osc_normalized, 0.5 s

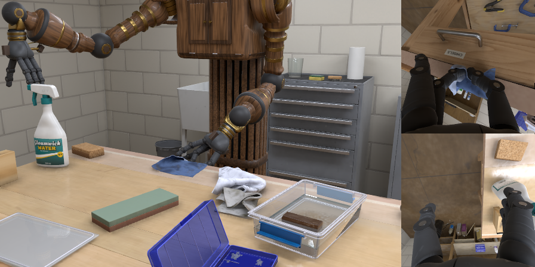R 661 -453 255, 0 0 -100, 0 100 0, 126, tips 0 -75 145, 23 74 147, 0 74 147, -23 74 147. L 421 100 -27, 60 -41 -69, 27 91 -31, 0, tips 0 5 145, 23 -83 144, 0 -10 146, -23 -78 145. Camera 1571 800 436, -83 -49 -25, -51 86 -1

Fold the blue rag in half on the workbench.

[0.000, 0.000, 0.000, 0.000, 0.000, 0.000, -1.00, 0.000, 0.000, 0.000, 0.000, 0.000, 0.000, 0.000, 0.000, 0.000, 0.000, 0.000, 0.000, 0.006, 0.013, 0.013, -0.719, 0.055, 0.680, 1.00, 0.000, 0.000, 0.000, 0.000, 0.000, 0.000, 0.000, 0.000, 0.000, 0.000, 0.000, 0.000]
